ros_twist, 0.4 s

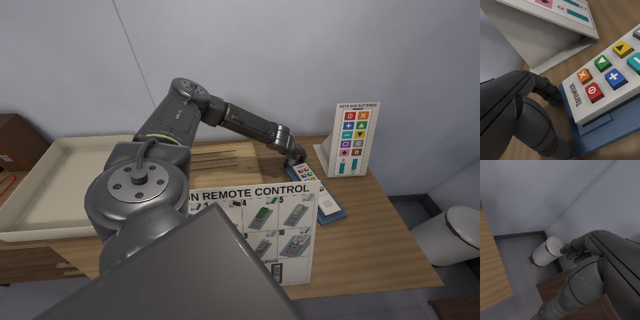R 506 -158 380, 0 0 -100, 100 0 0, 81, tips 13 -10 103, 18 89 104, 3 89 105, -11 90 102, -24 88 86. L 561 317 14, 2 0 -100, -99 17 -2, 56, tips 8 -5 104, 18 -74 105, 5 -74 105, -8 -34 55, -18 -33 50. Base. Head 53 49. Camera 102 66 600, 39 52 -76, 80 -61 0

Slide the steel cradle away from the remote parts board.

right_twist: {linear: {x: 0.000, y: 0.000, z: 0.000}, angular: {x: 0.00, y: 0.00, z: 0.00}}
right_gripper: {position: 0.081}
right_thumb: {thumb_x: 0.000, thumb_y: 0.000, thumb_z: 0.000}
right_index: {index_x: 0.000, index_y: 0.000, index_z: 0.000}
right_middle: {middle_x: 0.000, middle_y: 0.000, middle_z: 0.000}
right_ring: {ring_x: 0.000, ring_y: 0.000, ring_z: 0.000}
right_little: {little_x: 0.000, little_y: 0.000, little_z: 0.000}
left_twist: {linear: {x: -0.014, y: -0.080, z: 0.000}, angular: {x: 0.01, y: 0.00, z: -0.01}}
left_gripper: {position: 0.056}
left_thumb: {thumb_x: 0.007, thumb_y: -0.002, thumb_z: 0.001}
left_index: {index_x: 0.004, index_y: 0.002, index_z: 0.002}
left_middle: {middle_x: 0.000, middle_y: 0.000, middle_z: 0.000}
left_ring: {ring_x: 0.000, ring_y: 0.000, ring_z: 0.000}
left_little: {little_x: 0.000, little_y: 0.000, little_z: 0.000}
cmd_vel: {linear: {x: 0.000, y: 0.000}, angular: {z: 0.000}}
head: {pan: 0.00, tilt: 0.00}
